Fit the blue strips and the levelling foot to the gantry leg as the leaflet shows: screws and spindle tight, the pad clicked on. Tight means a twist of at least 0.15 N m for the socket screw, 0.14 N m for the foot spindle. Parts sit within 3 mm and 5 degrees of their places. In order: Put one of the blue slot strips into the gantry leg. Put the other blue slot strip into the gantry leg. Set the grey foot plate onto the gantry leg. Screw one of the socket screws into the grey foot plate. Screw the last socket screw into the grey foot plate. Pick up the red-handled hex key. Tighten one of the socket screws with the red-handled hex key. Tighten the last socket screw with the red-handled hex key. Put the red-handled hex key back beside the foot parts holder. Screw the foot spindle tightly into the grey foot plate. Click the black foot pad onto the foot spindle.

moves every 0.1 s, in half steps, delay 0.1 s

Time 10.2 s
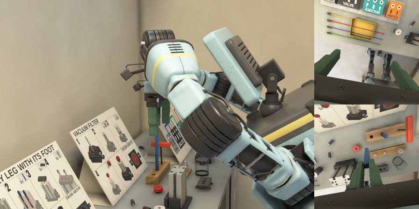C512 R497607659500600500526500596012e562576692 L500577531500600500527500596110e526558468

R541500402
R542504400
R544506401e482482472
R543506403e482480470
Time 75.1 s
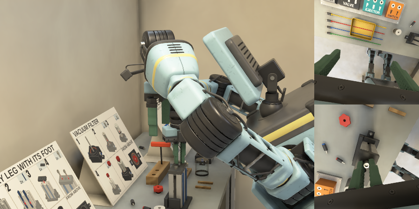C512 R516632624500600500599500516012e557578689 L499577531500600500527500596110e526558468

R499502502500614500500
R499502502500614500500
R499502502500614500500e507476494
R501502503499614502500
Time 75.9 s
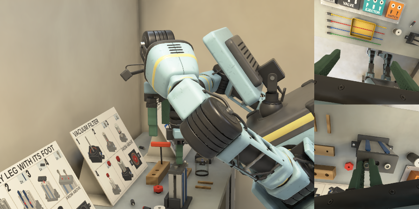C512 R516632624500600500498500400012e560568686 L499577531501600500527500596110e526558468

R501502503500614500500e507472488
R501502503500614500500
R501502503500614500500e510470487
R501502503500614500500
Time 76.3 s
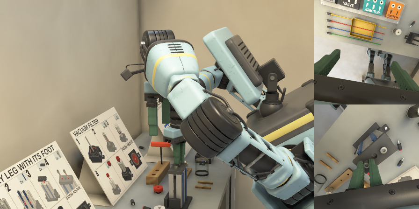C512 R516632624500600500422500437012e562563684 L500577531500600500527500596110e526558468

R500502504500610500500
R501502503500586500500e504490495
R501502503500560500515e499510508
R501500503500532500509
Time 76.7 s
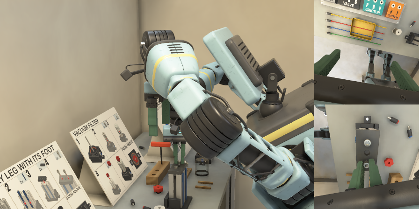C512 R516632624500600500400500505014e563558681 L499577531500600500527500596110e526558468

R499500502500510500500
hold
R501500498500496500500e498508505
R501500498500476500500e490528513
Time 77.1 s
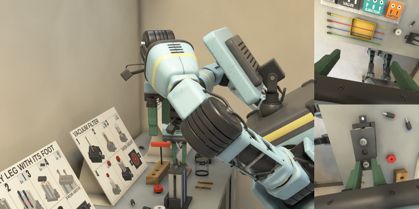C512 R516632625500600500401500514021e563559682 L500577531500600500527500596110e526558468

R500500500500454500500
R500502500500424500500
R500500500500398500500
R500500500501388498500
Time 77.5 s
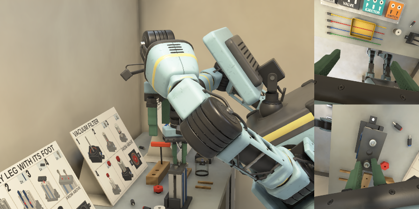C512 R516632624500600500405500469021e561565685 L499577531500600500527500596110e526558468

R500500500502384501500
R500500500502384501500
R500500500500386500500e495520507
R499500497501386498500
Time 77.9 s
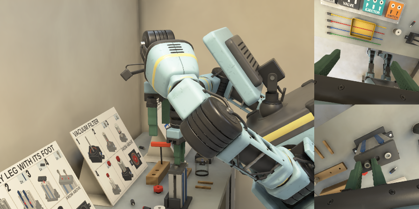C512 R516632625500600500454500411021e559572688 L499577531500600500527500596110e526558468

R499500497502386501500
R500502500500384500500e496518505
R501500503501386498500
R500498500500386500500
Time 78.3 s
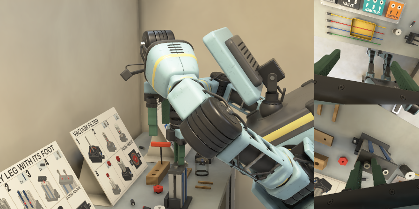C512 R516632625500600500549500413021e558576689 L499577531500600500527500596110e526558468

R501500498500386500500
R500502500502390501500e497514503
R500502500502394501500e498502499
R500500500501392498500
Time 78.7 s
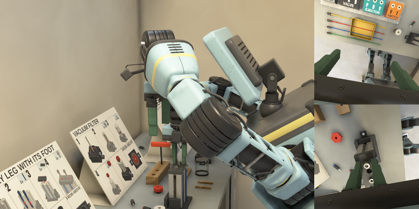C512 R516632625499600500598501479021e557580689 L499577531500600500527500596110e526558468

R500500500501388498500e494516499
R500500500500386500500
R500500500500384500500e498514504
R500500500502384501500
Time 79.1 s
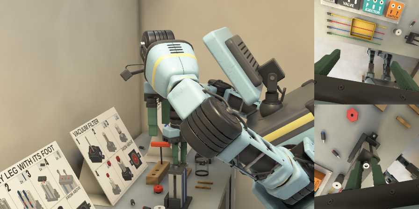C512 R516632625500600500579500561021e556583690 L499577531500600500527500596110e526558468

R500500500502386501500
R501500498501386498500e496514500
R498500499501384498500
R500500500502384501500
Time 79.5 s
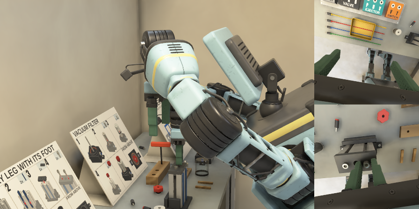C512 R516632624500600500504500600021e555586690 L499577531500600500527500596110e526558468

R500500500502388501500e497512501
R500500500500408500500
R500500500500434500479
R500500500500462500500
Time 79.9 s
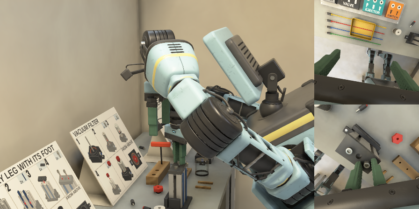C512 R516632624500600499434500575021e554589690 L500577531500600500527500596110e526558468

hold
hold
hold
hold
R500500500500522500500
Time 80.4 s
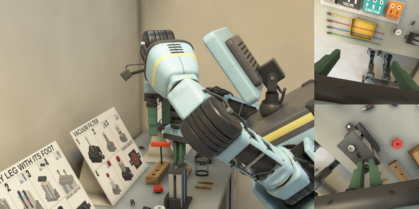C512 R516632625500600500426500567012e554590690 L499577531500600500527500596110e526558468

R500500500500548500500
R500500500500578500500e503486499
R500500500500602500500
R500502500500612500500e504482500
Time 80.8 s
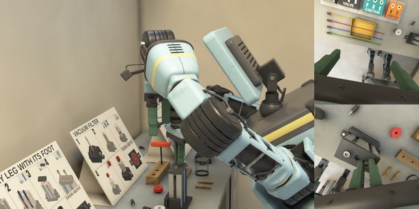C512 R516632625500600500454500589012e554589690 L499577531500600500527500596110e526558468

R500502500498616499500
R500502500498616499500
R500502500500614500500e504484500
R500502500500614500500
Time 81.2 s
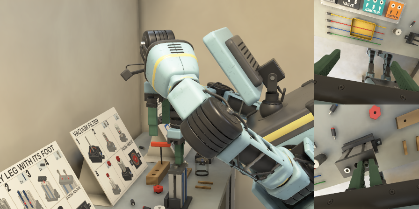C512 R516632624500600500548500588012e555586690 L500577531500600500527500596110e526558468

R499502502499614502500e506482501
R499502502499614502500
R499502502499616502500e505482498
R501502503500616500500
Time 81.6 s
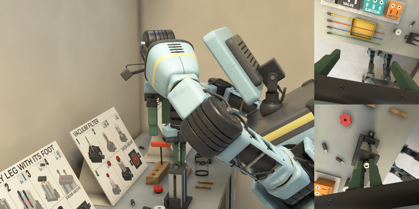C512 R516632624500600500596500530012e556582689 L500577531500600500527500596110e526558468

R501502503500614500500e507480499
R501502503499614502500
R501502503499614502500
R501502503500616500500e506480496
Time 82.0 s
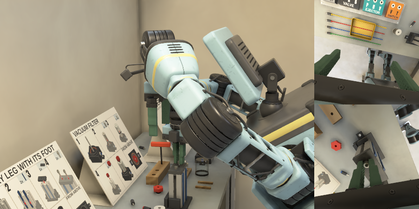C512 R516632624500600500577500436012e557578689 L499577531500600500527500596110e526558468

R501502503500614500500
R501502503500614500500e507476494
R501502503500616500500
R501502503500614500500e508474492
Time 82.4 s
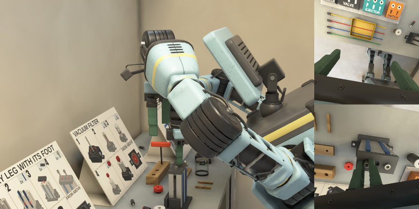C512 R516632624500600500499500400012e559573688 L500577531500600500527500596110e526558468

R501502503500614500500
R501502503500616500500
R501502503500616500500e509474491
R501502503500614500500
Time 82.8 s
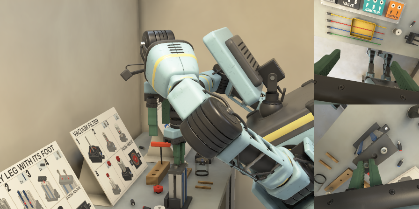C512 R516632624500600500422500437012e560568686 L499577531500600500527500596110e526558468

R501502503499610502500
R501502503499588502500e503494499
R501502503500560500514
R501502503500532500510
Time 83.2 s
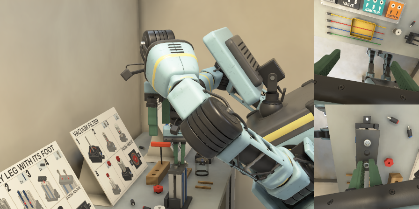C512 R516632624500600500400500505013e562564684 L500577531500600500527500596110e526558468

R500500500
hold
R501498498500496500500
R500500500500478500500
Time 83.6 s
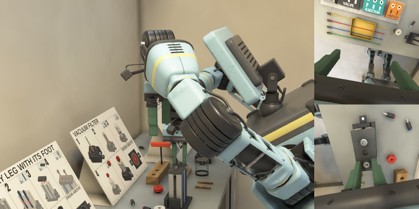C512 R516633625500600500401500514022e562563684 L500577531500600500527500596110e526558468

R500500500500454500500
R500500500501422498500
R500500500501396498500
R498500499500386500500
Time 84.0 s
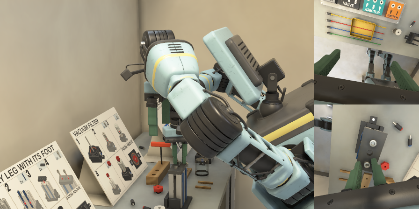C512 R516633625500600500405500469022e561566686 L500577531500600500527500596110e526558468

R500500500500386500500
R500500500502386501500e493522506
R501502498502384501500
R501500498500384500500e494520504
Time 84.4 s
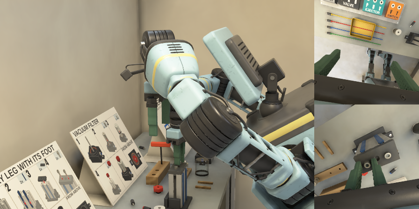C512 R516632625500600500463500407022e559572688 L499577531500600500527500596110e526558468

R500500500501386498500
R499500502500386500500
R500502500500384500500e496518505
R500500500502386501500
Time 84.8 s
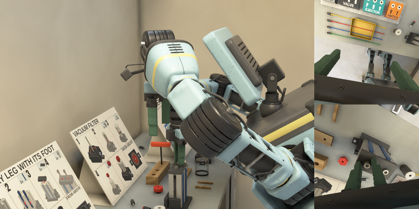C512 R516633625500600500549500413022e558578689 L499577531500600500527500596110e526558468

R500500500502386501500
R500502500501386498500
R500500500501384498500e494516499
R500500500500384500500
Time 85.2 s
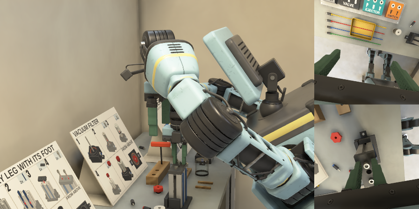C512 R516633625500600500598500482022e556582690 L499577531500600500527500596110e526558468

R501500498500386500500
R500500500502386501500e495512498
R500500500502386501500
R500500500501384498500
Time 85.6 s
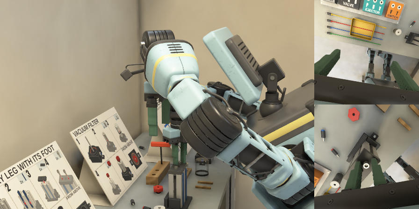C512 R516633625500600500577500564022e555585690 L499577531500600500527500596110e526558468

R500500500501384498500e496516500
R500500500500386500500
R500500500502386501500e496510498
R500500500502384501500
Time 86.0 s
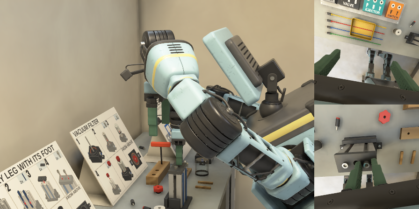C512 R516632625500600500510500599022e555589690 L499577531500600500527500596110e526559468

R501500498500390500500
R500500500500412500500
R500500500502438501479e498504499
R500500500502468501500
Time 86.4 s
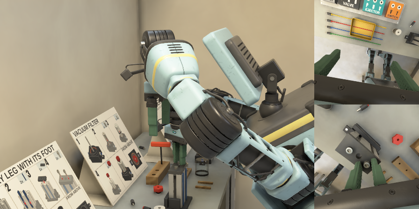C512 R516633625500600500432500573022e554592690 L499577531500600500527500596110e526559468

hold
hold
hold
hold
R500500500500522500500
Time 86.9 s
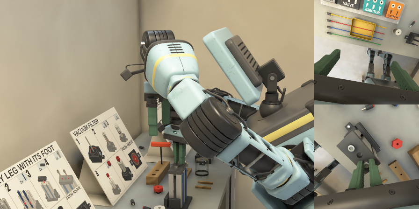C512 R516632625499600500426500567012e554592690 L499577531500600500527500596110e526558468

R500500500498548499500
R500500500498578499500e503486499
R500502500498602499500
R500502500498612499500
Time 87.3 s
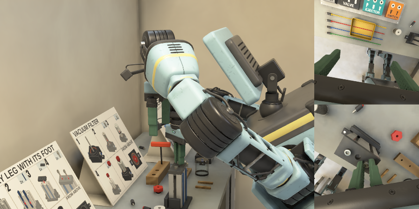C512 R516633625500600500453500588012e554591690 L500577531500600500527500596110e526558468

R500502500498616499500e502484496
R500502500500616500500
R500502500500616500500
R500502500498614499500e504486500
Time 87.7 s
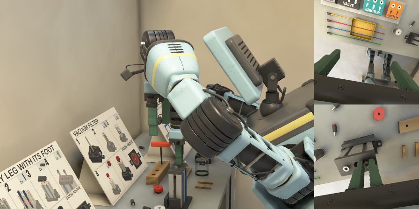C512 R516633624500600500538500593012e555587690 L500577531500600500527500596110e526558468

R499502502497614501500
R499502502499616502500
R499502502500614500500e505478498
R501502503500614500500
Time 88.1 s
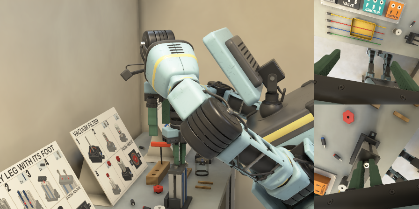C512 R516633624500600500592500540012e555584690 L500577531500600500527500596110e526559468

R501502503500616500500
R501502503500616500500
R501502503500614500500e507480499
R501502503500614500500
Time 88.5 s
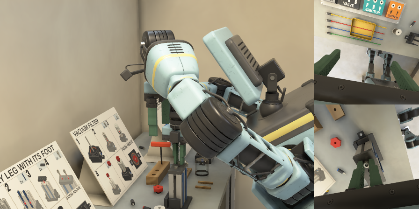C512 R516633624500600500583500445012e556581689 L499577531500600500527500596110e526558468

R501502503500616500500
R501502503500614500500e508476497
R501502503500614500500
R502502501500614500500
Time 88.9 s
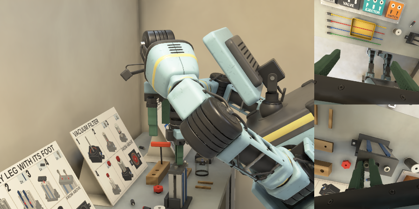C512 R516633624500600500511500401012e558576688 L499577531500600500527500596110e526558468

R502502501500614500500e507478494
R502502501500614500500
R502502501500616500500
R502502501500616500500e508474492
